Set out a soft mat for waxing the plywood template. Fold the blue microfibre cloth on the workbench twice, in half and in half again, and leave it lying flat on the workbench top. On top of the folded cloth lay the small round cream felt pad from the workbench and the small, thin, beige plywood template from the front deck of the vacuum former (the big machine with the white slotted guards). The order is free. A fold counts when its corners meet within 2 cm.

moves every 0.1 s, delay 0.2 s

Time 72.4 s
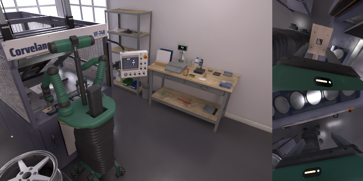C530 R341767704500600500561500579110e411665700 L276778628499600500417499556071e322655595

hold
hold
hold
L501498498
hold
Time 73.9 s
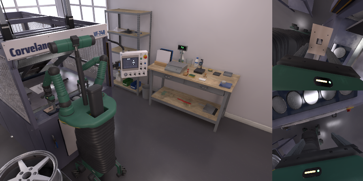C530 R347767707500600501562499578110e418665703 L281778633500600500418500558071e327655600

B488468483
B487464481
B486460479
B484456477
B482452475
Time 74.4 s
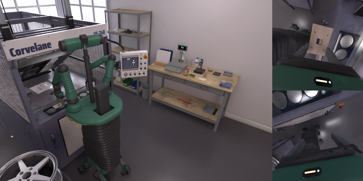C530 R371768720500600500568500574110e441665710 L300778650500600500423500563071e343655614

B481449474
B480446472
B479443470
B478441469
B477439468
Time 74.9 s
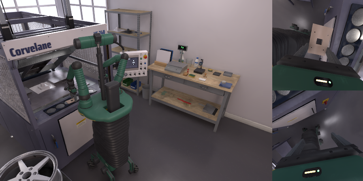C530 R409768736500600500575500566110e478665719 L331778674500600500430500571071e370655633

B476437467
B475435467
B475434466
B475434465
B474433465
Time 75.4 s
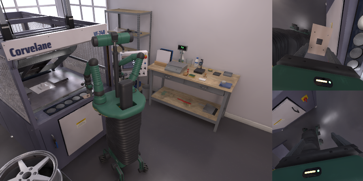C530 R458768750500600500583500556110e523665723 L372778699500600500440500580071e406655653

B474432465
B475433464
B475434465
B475434466
B475435466
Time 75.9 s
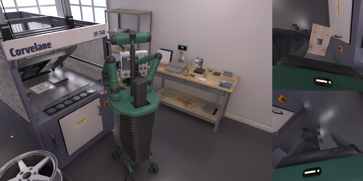C530 R511768758500600500590500544110e572665722 L420777719500600500451500587071e446655668

B476436466
B476438468
B477441469
B479443470
B480445472
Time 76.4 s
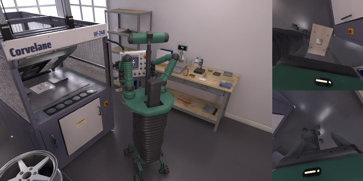C530 R562768758500600500595500532110e617665715 L466777731499600500463500593071e485655678

B481449473
B482452474
B483455477
B485459479
B487463480
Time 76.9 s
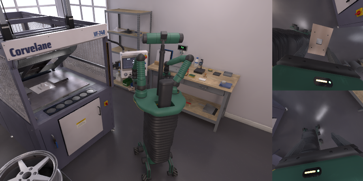C530 R602768753500600500598500522110e652665705 L503777736499600500473500596071e517655682

B488467483
B489471485
B491476487
B493480490
B495485492
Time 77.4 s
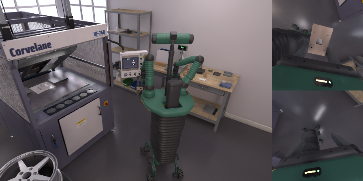C530 R626768748500600500599500515110e673665697 L527777738499600500479500598071e537655682

B496490495
B498494497
hold
B502497498
B504492496
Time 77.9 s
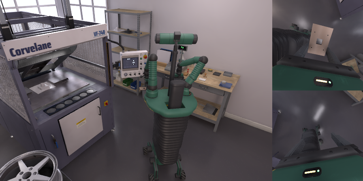C530 R633768746500600500599500513110e679665694 L534777738499600500481500598071e543655682

B506486494
B507482491
B509477489
B511472487
B513468485
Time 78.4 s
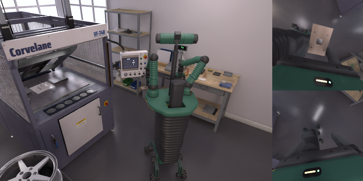C530 R642767750500600500599500511110e689665696 L543778744500600500483500599071e551655688

B514465482
B516461480
B518457479
B519453477
B519450475
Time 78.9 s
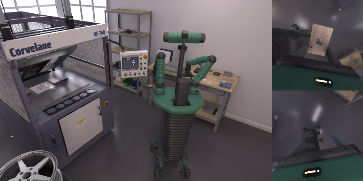C530 R669767757500600500600500503110e711665700 L569778759500600500491500600071e573655702

B521447474
B522444473
B523441471
B524439470
B524437469
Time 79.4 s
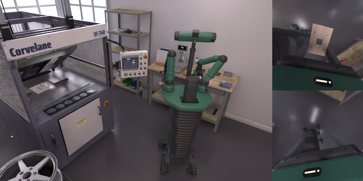C530 R708768764500600500600500493110e744665703 L609778776500600500501500600071e607655719

B524436468
B525435468
B526433468
B526432467
B526433467
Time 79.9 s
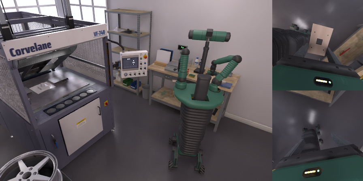C530 R755767767500600500598500481110e783665702 L658778791500600500514500599071e650655735

B526433467
B526433467
B526434468
B525436469
B524437469
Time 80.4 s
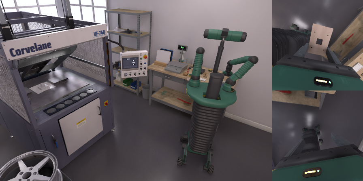C530 R804768764500600500595500468110e823665696 L711778800499600500526500597071e695655746

B524439470
B523441471
B522443472
B521446473
B520449475
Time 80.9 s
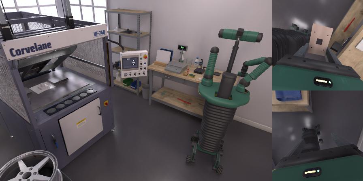C530 R848768755500600500590500457110e858665686 L760778802499600500537500593071e737655750

B519452477
B518456478
B516460480
B514463482
B513467484
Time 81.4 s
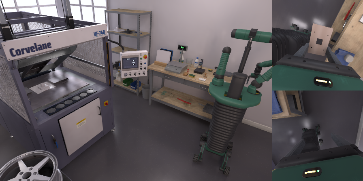C530 R881768745500600500586500449110e884665675 L797777800499600500545500589071e769655750

B512472486
B510477488
B507481491
B506486493
B504490495
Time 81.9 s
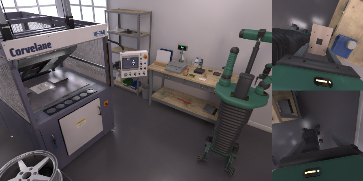C530 R899768738500600500584500445110e899665668 L818777797499600500550500587071e788655749

hold
hold
hold
hold
hold
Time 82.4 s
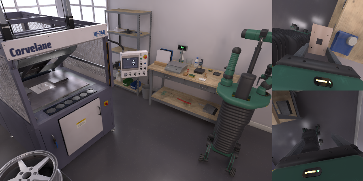C530 R901768737500600500583500444110e901665667 L821777797500600500551500586071e791655749

hold
hold
hold
hold
hold
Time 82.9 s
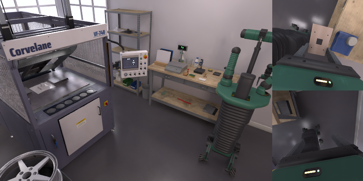C530 R901768737500600500583500444110e901665667 L821777797500600500551500586071e791655749

L510505514
L522512529
L526515536
L527515537
L525516534
L523517531
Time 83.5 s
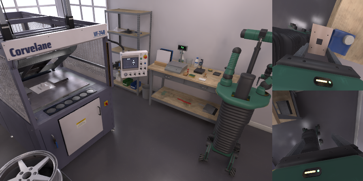C530 R901768737500600500583500444110e901665667 L830783809499600499551501586071e803661763

L521518529
L519521528
L515526524
L512528518
L506517510
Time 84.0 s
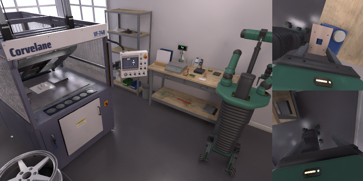C530 R901768737500600500583500444110e901665667 L842794825499600499551501586071e814674777

L501505503
hold
L499498498500500499500
hold
hold
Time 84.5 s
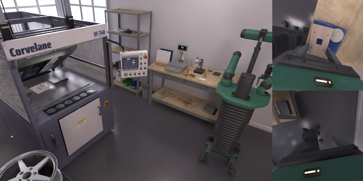C530 R901768737500600500583500444110e901665667 L845801829500600500551500586071e816677780

hold
hold
L499509499
L499520499
L499523500
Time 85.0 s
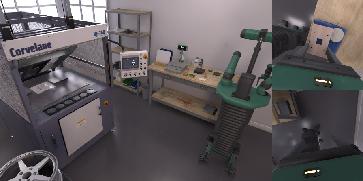C530 R901768737500600500583500444110e901665667 L845801829500600500551500586071e817678781

L499520501
L499517500
L499514499
L498507499
hold
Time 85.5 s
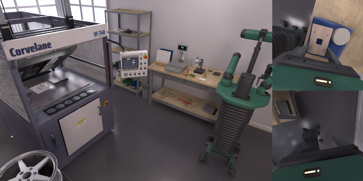C530 R901768737500600500583500444110e901665667 L845813829500600500551500586071e820685786

hold
hold
L499499499500500500517
hold
hold
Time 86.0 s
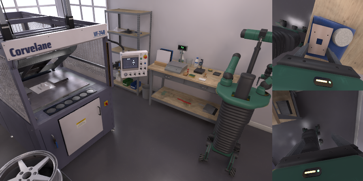C530 R901768737500600500583500444110e901665667 L845814829500600500551500586080e820685786

hold
L499489499
L499472499
L498460498
L496455495
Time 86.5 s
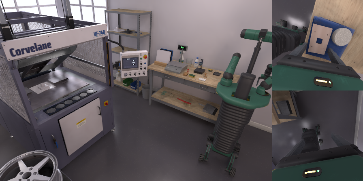C530 R901768737500600500583500444110e901665667 L845809829500600500551500586088e819682784

L495452492
L493450490
L492449489
L491448488
L493459490
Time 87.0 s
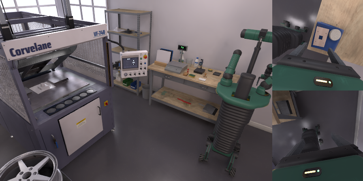C530 R901768737500600500583500444110e901665667 L842784825501600501551499586088e810668771

L496480495
L498495499
hold
hold
hold
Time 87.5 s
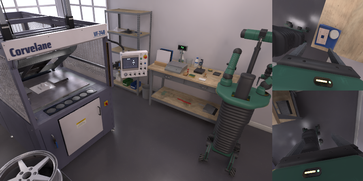C530 R901768737500600500583500444110e901665667 L841773823500600500551500586088e806663765

hold
L499498499
hold
hold
hold
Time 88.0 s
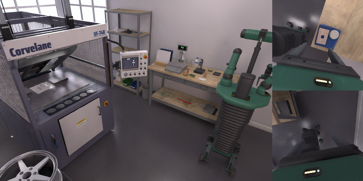C530 R901768737500600500583500444110e901665667 L841773823500600500551500586088e806664766

hold
hold
hold
hold
hold
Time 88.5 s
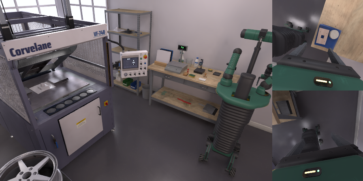C530 R901768737500600500583500444110e901665667 L841773823500600500551500586088e806664766

hold
hold
hold
hold
hold
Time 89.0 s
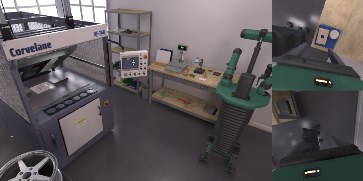C530 R901768737500600500583500444110e901665667 L841773823500600500551500586088e806664766

done
